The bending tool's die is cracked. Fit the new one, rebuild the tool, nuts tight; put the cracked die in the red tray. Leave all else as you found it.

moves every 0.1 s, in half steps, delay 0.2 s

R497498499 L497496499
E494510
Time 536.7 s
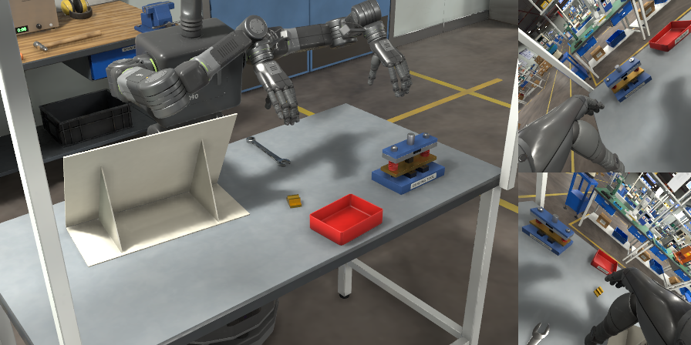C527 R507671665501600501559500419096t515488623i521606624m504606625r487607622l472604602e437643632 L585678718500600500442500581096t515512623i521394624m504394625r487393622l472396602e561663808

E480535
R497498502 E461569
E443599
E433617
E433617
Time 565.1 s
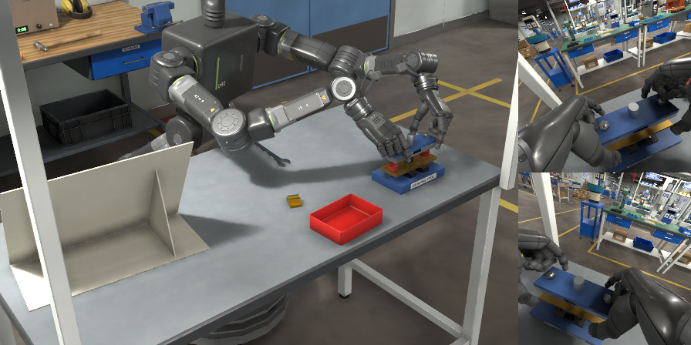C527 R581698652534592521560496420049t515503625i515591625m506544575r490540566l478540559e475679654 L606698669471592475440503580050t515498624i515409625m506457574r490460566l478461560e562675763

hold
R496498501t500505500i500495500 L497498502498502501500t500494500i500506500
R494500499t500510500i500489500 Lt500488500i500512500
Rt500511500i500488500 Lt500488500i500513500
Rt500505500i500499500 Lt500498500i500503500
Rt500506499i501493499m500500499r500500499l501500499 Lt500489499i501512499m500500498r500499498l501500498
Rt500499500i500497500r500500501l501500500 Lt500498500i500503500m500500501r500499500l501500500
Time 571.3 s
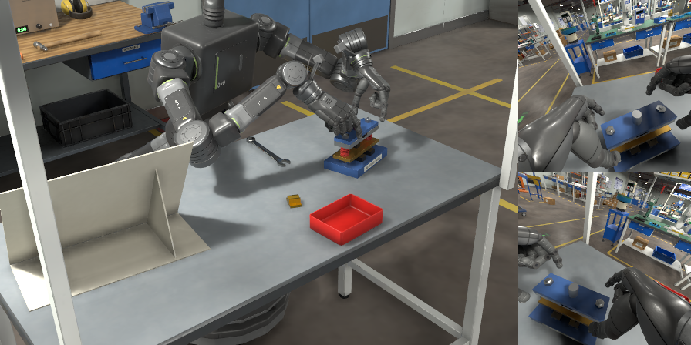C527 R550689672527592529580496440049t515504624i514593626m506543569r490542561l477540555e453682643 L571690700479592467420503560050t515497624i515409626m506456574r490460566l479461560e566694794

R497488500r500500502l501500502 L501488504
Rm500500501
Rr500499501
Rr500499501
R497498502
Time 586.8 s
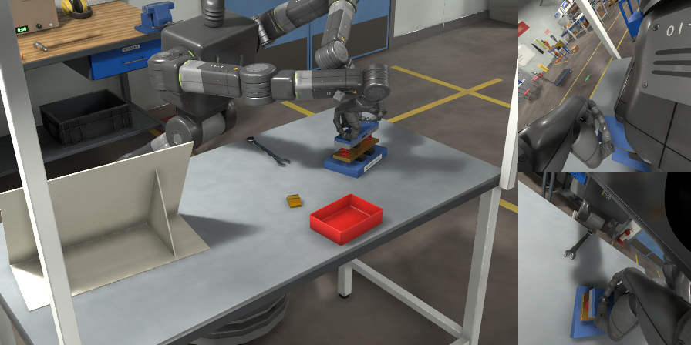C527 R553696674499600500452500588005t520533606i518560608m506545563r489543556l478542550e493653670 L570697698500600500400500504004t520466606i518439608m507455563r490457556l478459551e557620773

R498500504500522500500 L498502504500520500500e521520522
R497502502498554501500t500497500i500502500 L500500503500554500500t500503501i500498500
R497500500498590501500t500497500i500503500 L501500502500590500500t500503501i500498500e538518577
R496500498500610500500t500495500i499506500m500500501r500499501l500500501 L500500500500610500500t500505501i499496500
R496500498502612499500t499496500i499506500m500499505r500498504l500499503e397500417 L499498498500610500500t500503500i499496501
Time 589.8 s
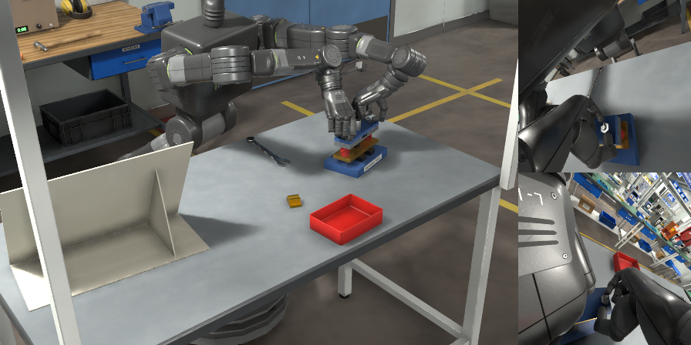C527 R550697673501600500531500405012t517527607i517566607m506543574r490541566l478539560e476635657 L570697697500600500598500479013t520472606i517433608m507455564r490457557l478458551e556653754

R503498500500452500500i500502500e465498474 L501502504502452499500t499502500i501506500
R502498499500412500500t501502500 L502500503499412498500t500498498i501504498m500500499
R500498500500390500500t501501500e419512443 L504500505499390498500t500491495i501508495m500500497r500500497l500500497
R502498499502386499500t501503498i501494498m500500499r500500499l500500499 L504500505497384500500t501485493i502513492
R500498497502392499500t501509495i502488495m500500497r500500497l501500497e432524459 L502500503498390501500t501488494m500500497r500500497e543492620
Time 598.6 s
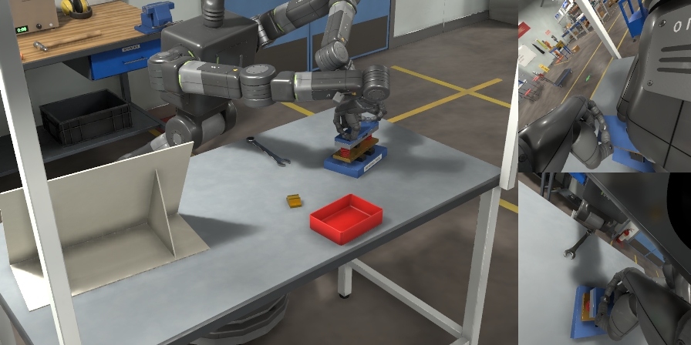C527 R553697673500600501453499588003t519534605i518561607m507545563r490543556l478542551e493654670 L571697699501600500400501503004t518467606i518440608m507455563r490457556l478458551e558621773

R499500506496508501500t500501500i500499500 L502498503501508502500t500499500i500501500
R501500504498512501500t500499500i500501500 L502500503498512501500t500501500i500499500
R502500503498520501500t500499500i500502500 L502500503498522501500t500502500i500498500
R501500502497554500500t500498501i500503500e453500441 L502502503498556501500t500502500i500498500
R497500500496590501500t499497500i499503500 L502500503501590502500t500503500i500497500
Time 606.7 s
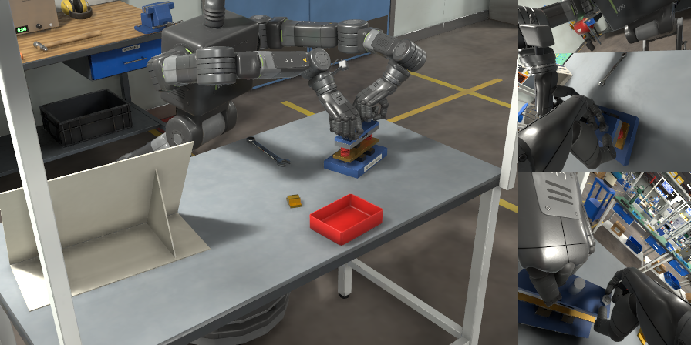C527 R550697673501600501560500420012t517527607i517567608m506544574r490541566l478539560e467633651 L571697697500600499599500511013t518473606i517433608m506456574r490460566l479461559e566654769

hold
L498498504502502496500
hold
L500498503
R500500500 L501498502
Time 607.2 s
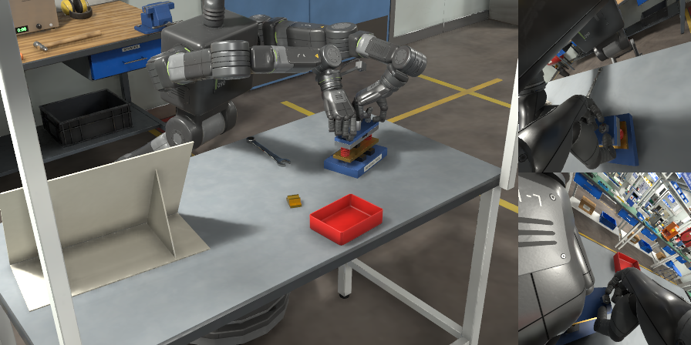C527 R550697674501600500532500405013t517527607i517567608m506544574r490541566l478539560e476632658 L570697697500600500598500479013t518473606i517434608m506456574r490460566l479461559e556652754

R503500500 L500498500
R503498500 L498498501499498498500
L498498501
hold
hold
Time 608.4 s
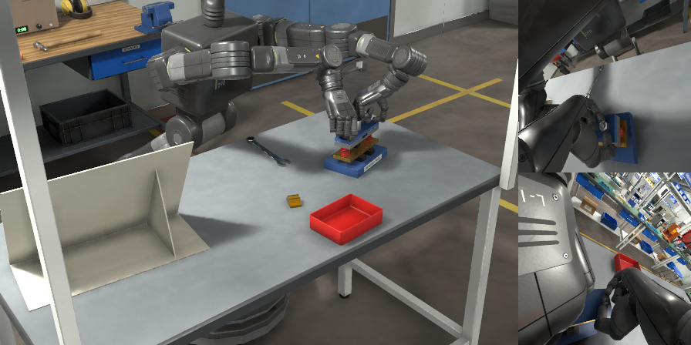C527 R551697673500600501536501407008t518530607i518563608m506544574r490541566l478539560e476632658 L570697697501600500599499484009t518470607i518437608m506456574r490460566l479461559e556652754

R500498500500388500500t500503498i501496498m500500499r500500499l501500499 L501496504498386501500t500498500
R502498499502390499500t501510495i502491495m500500497r500500497l501500497e429528453 L501496504497388500500t500502499i500502499e548488624
R502498499502402499500t501515493i503486492e446518468 L501496504496402501500t501496497i502509496m500500498r500500498l500500499
R500496497500410497500i502489494m500500497r500500497l501500497 L501496504496410501500t501489494i503514493m500500497r500500497l500500497
R502494496500414497500t500514494i501488495m500500497r500500497 L502496503497414500500t501486493i503516491m500500497r500500497e506458568
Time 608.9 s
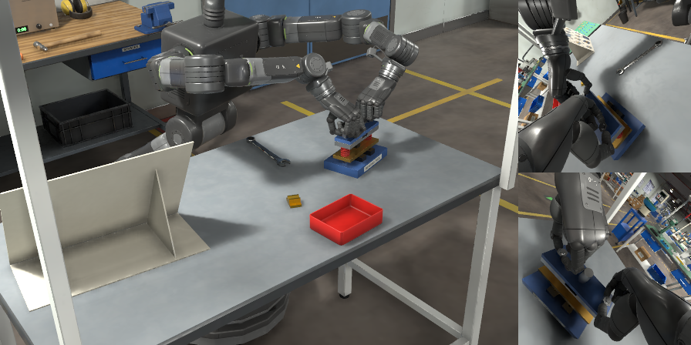C527 R551697673499600501595502468004t519532606i519559606m506544572r490541564l479539558e460636646 L571697697502600501575498566007t518468606i518437608m506456574r490460566l479461559e571650782

R502494496503416498500t500512495i500490496m500500497l500500498e489540486 L501496504497416500500t501488494i502515492m500500497r500500497l501500498e497440552
R502494493503418498500t499511495m500500497r500500497l500500498 L500496503497418500500t501487494m500500497r500500497l501499498
R505496494502422499500t499509495i500492496m500500497l500500498 L501496504498420501500t502489494i502514493m500500497r500500497l501499498e479420518
R505498494502424499500t498507496i499493496m500500497r500501497l500501498 L501496504498422501500t502490495i503513494m500500497r500500497l500500498
R505496494502426499500t498505497i499496498m500500497l500501498 L500496503499426498500t502491496i501512494m500500497r500499497l500500498
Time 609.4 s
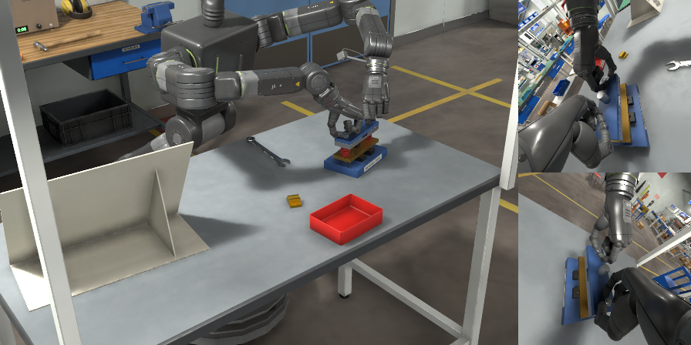C527 R551697673499600501591501540001t520534606i520557607m506544567r490540559l479540554e455644642 L571697698501600501512499599003t517466605i518439607m507456569r490460561l479460555e572639798

R505496494502426499500t497504497i500497498e550530520 L498496504499426498500t502492496m500500497l500500498e465430476
R506498495502426499500t497504498m500501498r499501499l500501499e558520527 L498496504500426500500i499511494m500500497r500499498l500499498e480462473
R505498496502426499500t496503498l500501499 L501498504500424500500t501493496i501510495m500499498r500499498e494498472
R506498498500414500500t496504498r500501499 L499498506500412497500m500499498l500499499
R506498501500398500500i500494498r500501499 L498498504500396497500t500493497i502509496r499499499
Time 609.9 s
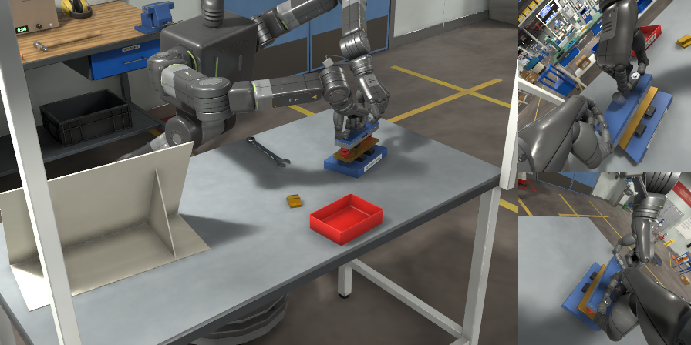C527 R552697673499600500548500588003t521534606i519559607m507544563r490542557l478541552e465653645 L571697698500600501449499586004t519466606i518439608m507456564r490459557l478459552e565621795

R504498502500394500500t497505498 L498496504500394497500t500494497r499498499
R504498502501400502500i501493497 L500496503499400498500
R504498505500414503500e596482613 L500496503499414498500e480514430
R503498508500446503500t496504498r500501500 L500498503502448499500i501508496
L500498503502480499500
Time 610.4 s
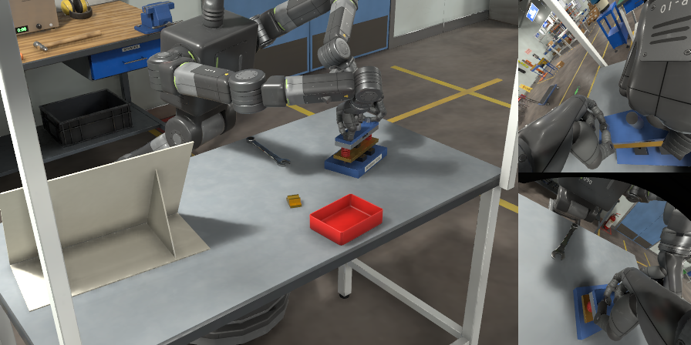C527 R552697673500600500467500594002t521534606i518560607m506545563r490543556l478542551e487655662 L571697699500600500402500519005t518467606i519440608m507455562r490457556l478458551e560619779

Lt500496498i500505497
Lt500497499i500504498
Lt500498499i501503498m500500501r500500501
R505498506 Li501504498
Ll500500501
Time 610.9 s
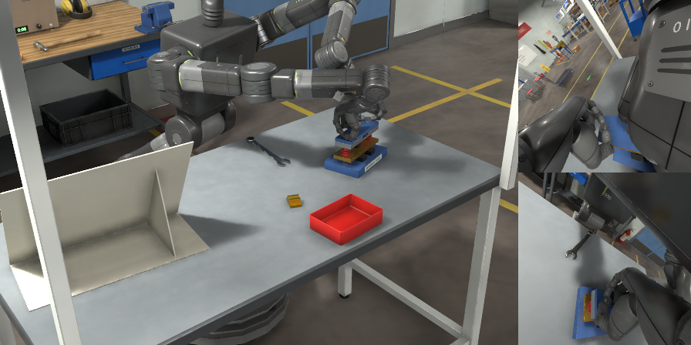C527 R552697673499600500452500588003t520534606i518559607m506545563r490543556l478542551e494653671 L570697699501600501400501503005t518467606i518439608m507455562r490457556l478458551e558621773

L505498504m500500501
hold
Ll501500500
Lt500496498i501505498m500500499
Lt500495497i501506497r500500499
Lt500494497i501507497l500500499
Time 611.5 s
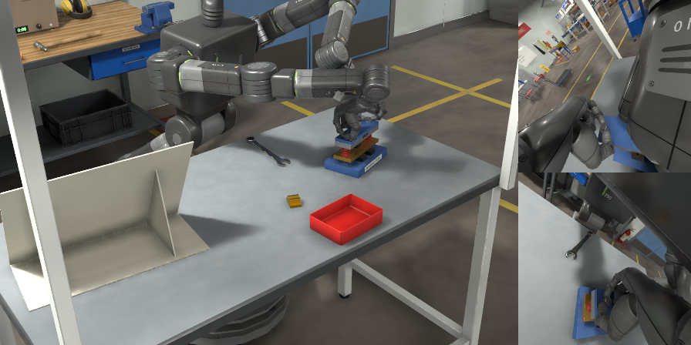C527 R552696673499600499452500588003t519534606i518560607m506545563r490543556l478542551e494653672 L571697699501600501400501503005t519468606i519440608m507455563r490457557l478458552e558621773

R505498506500502500500t499502499i501496498 L504498502498502501500t500497499i500503499
R506498508500506500500t500499500i500499500 L504498502498506501500t500500501i500499500m500500501r500500501l500500501
R506498508500510500500i500501500 L504498502500510500500t500501500r500500501l500500501
R505498506500512500500t499498500i499501500 L504498502500512500500t500502500i500498500
R502498503500536500500t499498501i500501500 L504498502500534500500t500502500i500497500
R502498503500574500500t499497501i500501499e429498416 L504498502500572500500t500503500i500497500
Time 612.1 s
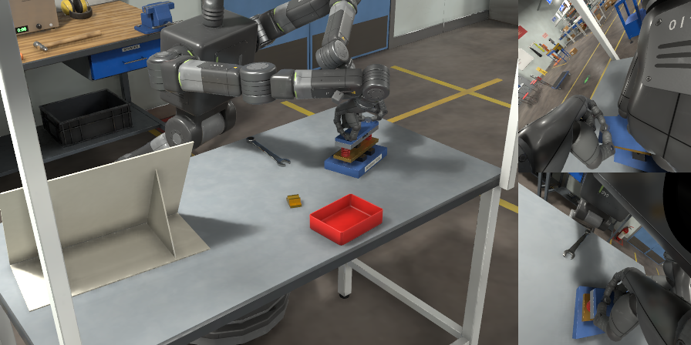C527 R553696673499600500456500590005t521533606i518562608m506545563r490543556l478542551e494653671 L571697699501600501400501508007t519469607i518439608m507455564r490457557l478458552e559621774

R498498501500602500500t498495501i499504500m500499504r500498503l500499501 L501498502500602500500t499504501i499496500
R496496501500612500500t497495501i499505500m500498507r500499503l501498505 L501496502498612501500t499504500i500498500e542530596
R496496501502606499500t497495500m500498507r500498507l500499504 L501496502498606501500t499502499
R496496501502594499500m500500506r500499505l500499503e415480447 L500496500498594501500t500499499i500499500m500501504r500502502l501501502
R497496500502586499500t500501499i500500501m500501504r500500503l500500502 L500498500498586501500t499498499m500500506r500502504l501501503
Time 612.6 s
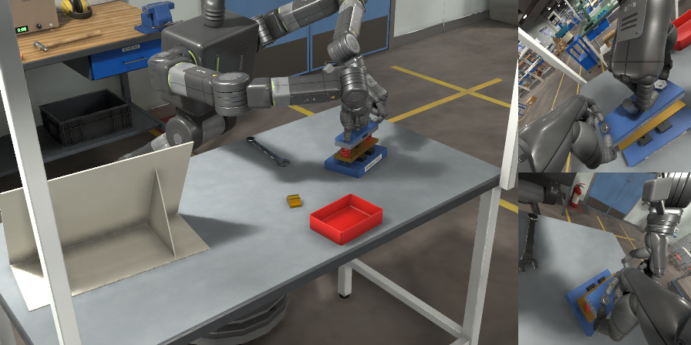C527 R553697673498600499526501597013t518527607i517567607m506543568r490542559l479540554e476652652 L572697699500600501429499571015t518475607i518434608m507455564r490457557l478458552e566625790

R500498497500582497500m500501503r500500503l501499504e442462476 L502498499498582501500m500500506l500501503
R500500500502582499500t501502500r500499503e450446487 L503498498498580501500m500500505r500501506l500501504
R498498501500580500500r500500502l500500502 L500498500498580501500m500501504l500501504
R496498501500580500500r500500501l500500501 L497498502500580500500r500501503l501501503
R496498501500578500500e492420523 L497498500499580498500r500500502
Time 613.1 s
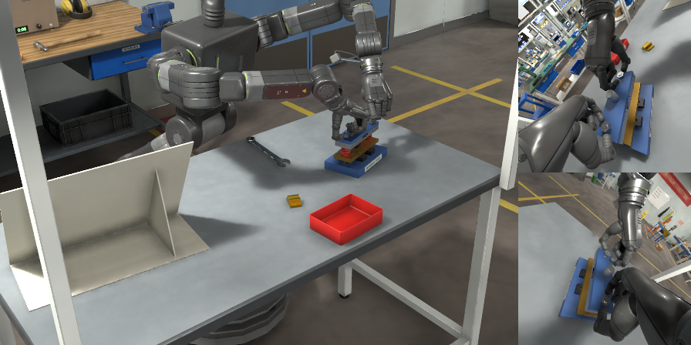C527 R552696672499600501584501554013t517527606i517567608m506544574r490540566l479539559e458644643 L572697698500600501495499600014t517473606i518434608m507456572r490460563l478460557e572636799

R496498501500576500500 L498498497500578500500m500500501
R496498501500578500500e514440532 L499500498500578500500l500500501
R497498502500580500500e522480519 L497500500500580500500
R497498502500582500500i500500499e530508510 L496498498500580500500
R497498502500592500500 L496496498500590500500
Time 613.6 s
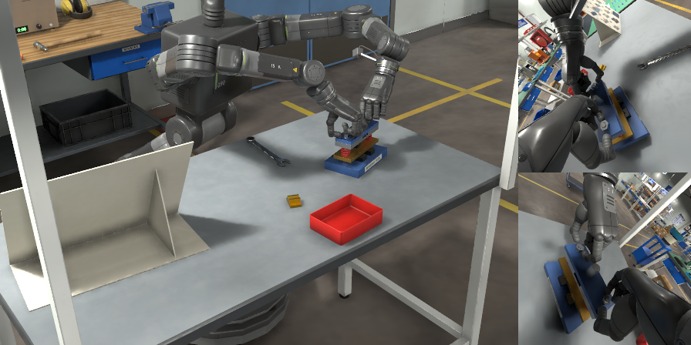C527 R551697672499600501599501490012t517527606i517567608m506544574r490540566l479539560e456625648 L572697698501600501560499580013t517473606i518434608m507456574r490460566l479461559e573649792

R497498502500602500500 L496500498500602500500
R498496504497598500500i500500501e569478555 L496500501500598500500
R498496504497582500500 L494498502502580499500
R498496504498566501500 L496498505503566498500
R497496502500558500500 L497498502503558498500e436484415
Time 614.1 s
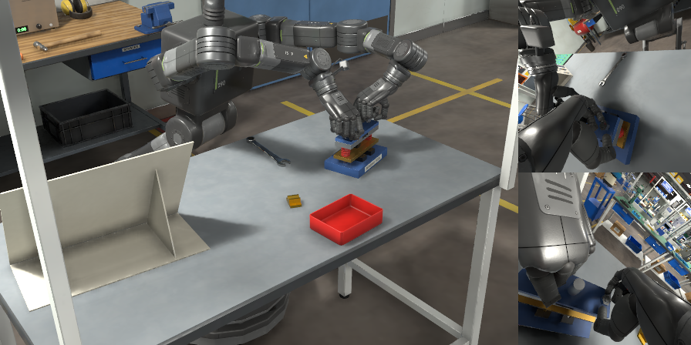C527 R551697673501600501562500422012t517527606i517567608m507544574r490540566l479539560e468623656 L571697697500600499599500514013t517473606i518433608m507456574r490460566l479461560e566654768

R497498502500538500500 L497496502500538497500
L498494501500516497500
R500498503500504503500
hold
R500498503500500500500
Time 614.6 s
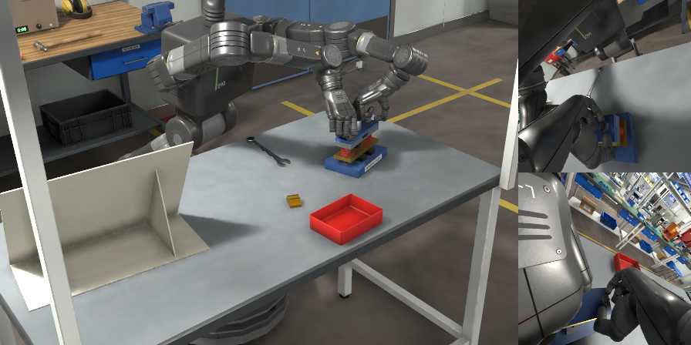C527 R550696673501600501532500405012t517527606i517567608m507544574r490540566l479539560e476623663 L571697697500600500598500480013t517473606i518433608m507456574r490460566l479461560e556651753

L498498504
hold
hold
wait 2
R497496500 L494498502
hold
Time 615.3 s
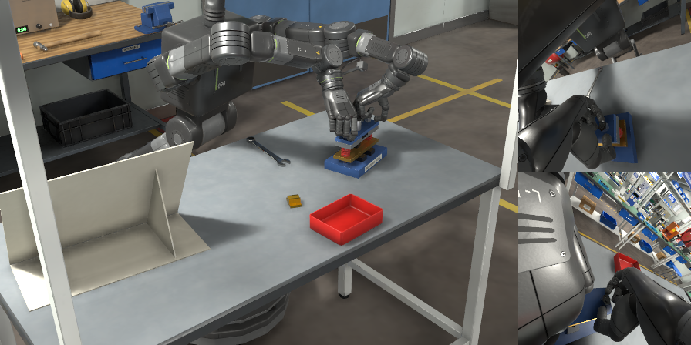C527 R551696673500600501532500405012t517527606i517567608m507544574r490540566l479539560e476623663 L571697697500600500598500480013t517473606i518433608m507456574r490460566l479461560e555651753

hold
hold
Rt500505500i500495500 L495498504t500495500i500505500
R498498501500492500500 L495498504499494498500
R498498501500456500500i501495500 L498498504499456498500i500505500
R499498498500416500500t500499500i500499500 L501498504499416498500t500498500i500501499e568494604
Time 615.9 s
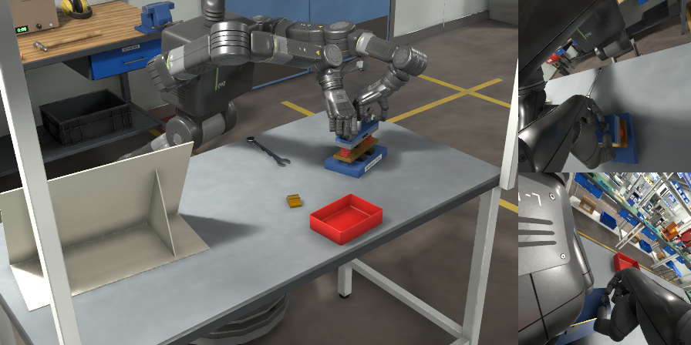C527 R550696673500600501532500405011t517528607i517565608m507544574r490540566l479539560e476623663 L570697697500600501598500480012t517472606i518435608m507456574r490460566l479461560e556651753

R499498498502392499500t500503498i501494497m500500499r500500499l500500499 L501498504498390501500
R500498500502386499500t501509495i502489494m500500497r500500497l501500497 L501496504498384501500t500498500e557484635
R500498500502392499500t502514493i503485491 L500496503497392502500t501497498i501506498m500500499r500500499l500500499
R500496500500404497500t501511495i502487493m500500497r500500497l501501497 L498496504496404501500t501491495i502512495m500500497r500500497l501500497
R500496500500414497500t502513494i503486493m500500497r500500497l501500497 L501498504496412501500t502486492i503516491e513468578
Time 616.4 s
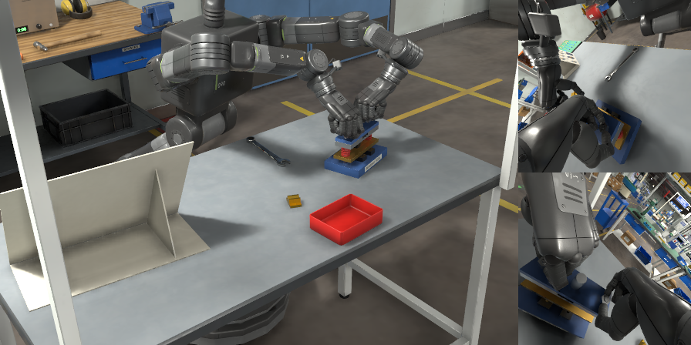C527 R551696672499600501585501447004t518533605i518561607m507544572r490541565l479539558e462627651 L571697697502600501589498546006t517468606i518437608m507456574r490460566l479461560e570649777

R500496500500418497500t502512494m500500497r500500497l500500498 L501496504497416500500t502487493i503513493m500500497r500500497l501499497
R501496502502420499500t501511495i502487494m500500497r500500497l500500498 L501496504498420501500t502487494i503514493m500500497r500500497
R500498503502422499500t501510495i498488494m500500497r500500497l500500498 L499496506498422501500t502488495i502513494m500500497r500500497l500500498e486432528
R500498503502424499500t502509495i499489494m500500497l500501498 L498496504497424500500t502489495m500500497r500500497l500500498e472410509
R498498501502426499500t502508496i501490495m500500497r500501498 L498496504499426498500t503490495i497511494m500500497r500500497l500500498
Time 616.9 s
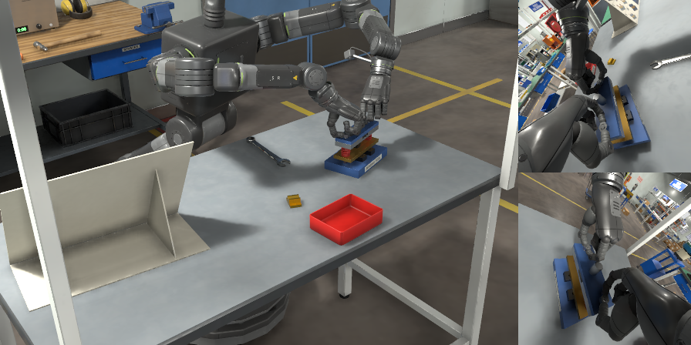C527 R552696671499600501598501521003t517534606i522560608m507544568r490540560l479539554e454638643 L571697698501600501531499595003t517466605i522440607m507456570r490460562l479460556e573640797

R500498503500426500500t501507496i501491495m500501498l500501499 L498498504502426499500t503492495i498510494m500500497r500499497l500499498
R498498504499426498500t501506497i501492496m500501498r499501498l500501499 L498496504502428499500t502492496i499509495m500500497l500499498
R498498504499428498500t501505497 L499498506499426498500t502493496i501509496r500499498l500499498e448428454
R497498502500428500500t501504498i501494497r500501499l500501499 L499498506499426498500t501493497i501508497m500499498r500499499e467462460
R500498503500418500500i501493497 L499498506502418499500r500499499l500499499e491500462
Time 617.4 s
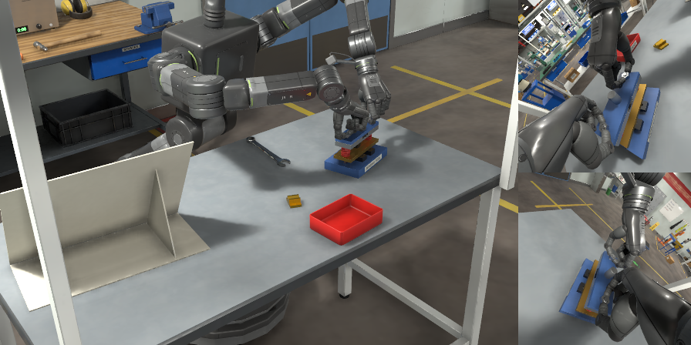C527 R552696672499600500565500576004t518533606i518560608m507545563r490541557l479541552e462651643 L571697698500600501468499595003t518466606i518440608m507456565r490459558l478459552e562617794

R500500503500400500500i501494497r500502499 L498498504502400499500r500499499e505528451
R498500504500396500500t500501499i501496498 L498498504500394497500t500494497r499499499
R495498504500406500500t500502499i501495497 L498498504500404497500e480512427
R495500504500416500500t499503499i501494497 L497498502500414497500r500499500e487524432
R495498504498436501500t500505498i501492496e568486587 L495498504502436499500i501507496e502538453
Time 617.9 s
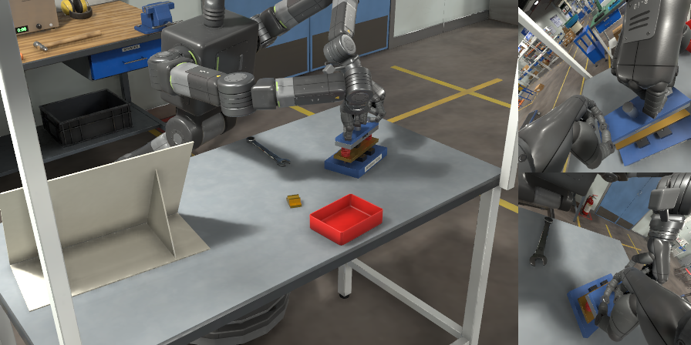C527 R553696673499600500494500600004t519533606i518561608m507545563r490543556l478542551e482654657 L571697699499600500411499546004t519467606i518440608m507455563r490458556l478458551e558615783

R497498502497466500500t500504498i501493497 L497498502502468499500t500494498i501506497
Rt500505498i501493497 Lt500494497i501507496
Rt500504498i501494497
Rt500503499i501495498 Lt500493497
R496498501498502501500 Lt500495498i501506498
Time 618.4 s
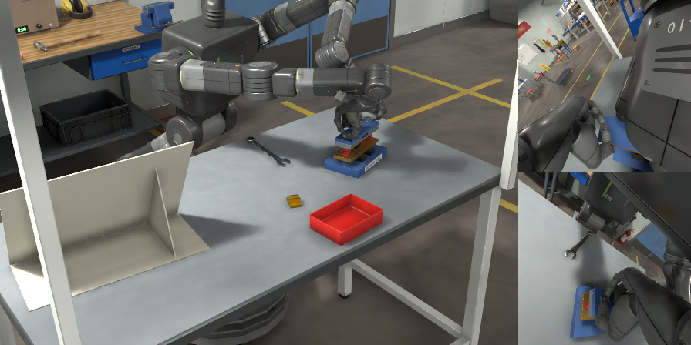C527 R553696673500600500451500587004t518533606i518560607m507545563r490543556l478542551e494652671 L570697699501600500400501502004t519467606i518440608m507455563r490457556l478458551e557619773

R496498501500504500500t500501500i500498500 L498498501500506500500t500498499i500502499
R496498501500508500500t500499500i500501500 L498498501500510500500t500501500i500499500e514516509
R497498502500512500500t500498500 L500498503500512500500t500502500i500499500e520520517
R498498501500520500500t500498500i500502499 L501498502498520501500t500502500i500499500
R498498501500552500500t500497501i500502500 L500498500498552501500t500503500i500498500
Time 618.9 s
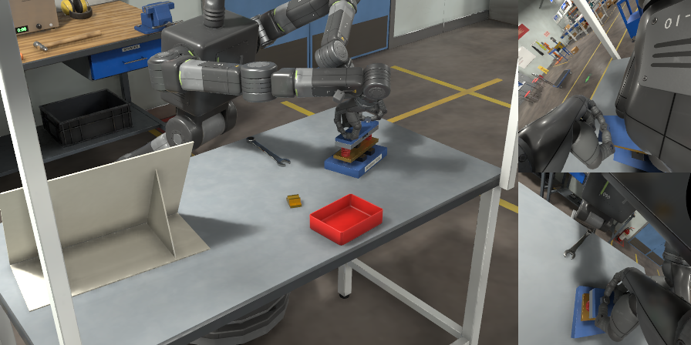C527 R553696673499600499455500589006t518532606i518562608m507545563r490543556l478542551e493652670 L570697699501600501400501506006t519468606i518438608m507455563r490457556l478458551e558620774

R496498498500586500500t500496500i499504500e419498409 L500498500500586500500t499505501i499495499m500500502r500501501l500501501
R496496498500608500500t500498499 L500496500500608500500t499504500m500501506r500502504l500500503
R496496498502612499500m500499503r500498502l500499502 L499496498500614500500t499501500m500500506l500501504e538534587
R497496500500606497500t499500500i500501500m500499507r500499504l500499503 L500496500498606501500m500500506r500501507l501503504
R496496501500592497500m500498507r500497504l501497504e418474454 L502496499497592500500t499499500m500500505l501502505
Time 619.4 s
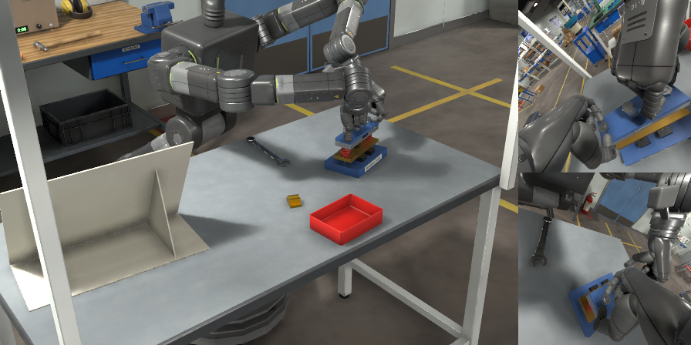C527 R553696672498600499515501599012t518528606i517566608m507545563r490543556l478542551e479651655 L571697699500600501422499563014t518474606i517434607m507456567r490459559l478458553e565624787

R497496502500584497500t500499501m500500506r500499505l501499505 L502496499497584500500m500501504r500500504
R497496500502582499500m500500504r500500504 L499496498498582501500r500500502
R497498500502580499500r500500504l500500503e459442496 L499498498498580501500l500500501e523578508
R497496500500578497500m500500502 L500498497498580501500l500500501
R497496502499578498500r500500502l500500502e485410524 L500500500500578500500
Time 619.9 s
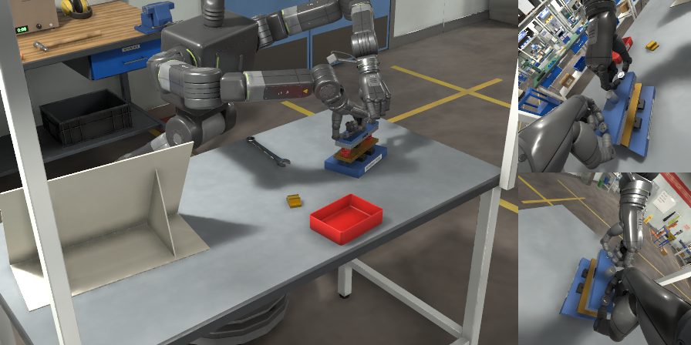C527 R552696672498600500581501559012t518527606i517567608m507543572r490541563l479540557e459644643 L571696698500600501489499599013t517473606i517433607m507457574r490460565l479461559e571635799

R497496502500576500500 L498498501499576498500
R497496502500574500500r500500501 L497498500499576498500
R497498502500576500500 L497500500500576500500
R497498502500578500500e524470529 L496498498500576500500
R497498502500582500500e530504513 L497498500500580500500i500500501
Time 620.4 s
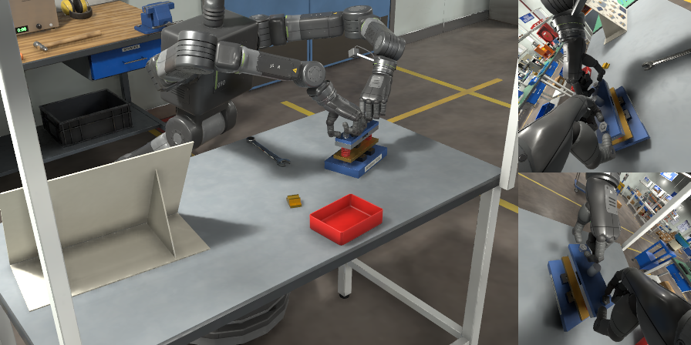C527 R551696672499600501600501497012t518527606i517567608m507543574r490541566l478539560e456623649 L571697698501600500554500584013t517473606i517433607m507457574r490460566l478461559e574650794

R496500501500594500500 L496498498502594499500
R497496502499606498500 L496496498502606499500
R498496504499610498500 L493498500502610499500
R498496504499604498500e576516548 L494498502502604499500e417484367
R496498505498570501500 L496498501502570499500
